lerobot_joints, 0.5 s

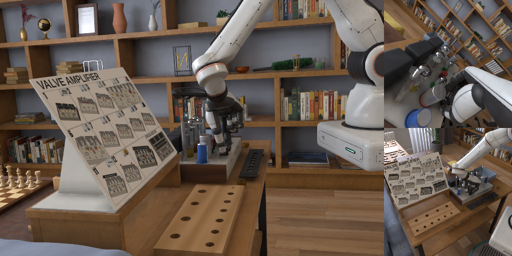R joints 3 24 117 -59 74 109, 480 -152 867, -10 4 -99, -33 -94 0, 21, tips 20 44 176, 34 87 178, 8 86 178, -14 61 80, -31 60 72. Torso joints 526. Base. Camera 700 1028 1178, -10 -98 -20, -99 12 -6
{"j1.pos": 3.4, "j2.pos": 24.1, "j3.pos": 116.7, "j4.pos": -59.3, "j5.pos": 73.7, "j6.pos": 109.0, "grip.pos": 16, "thumb_x.pos": 19.8, "thumb_y.pos": 44.2, "thumb_z.pos": 176.1, "index_x.pos": 34.0, "index_y.pos": 87.3, "index_z.pos": 178.5, "middle_x.pos": 8.1, "middle_y.pos": 86.4, "middle_z.pos": 177.7, "ring_x.pos": -14.1, "ring_y.pos": 61.0, "ring_z.pos": 79.5, "little_x.pos": -31.1, "little_y.pos": 59.5, "little_z.pos": 71.9, "t1.pos": 525.8, "forward.pos": 0.0, "left.pos": 0.0, "turn_left.pos": 0.0}

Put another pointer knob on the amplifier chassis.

{"j1.pos": 3.4, "j2.pos": 22.9, "j3.pos": 116.7, "j4.pos": -59.2, "j5.pos": 74.9, "j6.pos": 107.6, "grip.pos": 25, "thumb_x.pos": 21.0, "thumb_y.pos": 39.6, "thumb_z.pos": 176.1, "index_x.pos": 34.1, "index_y.pos": 93.7, "index_z.pos": 178.5, "middle_x.pos": 9.1, "middle_y.pos": 94.0, "middle_z.pos": 177.7, "ring_x.pos": -14.0, "ring_y.pos": 57.3, "ring_z.pos": 90.9, "little_x.pos": -30.2, "little_y.pos": 55.7, "little_z.pos": 82.3, "t1.pos": 525.8, "forward.pos": 0.0, "left.pos": 0.0, "turn_left.pos": 0.0}
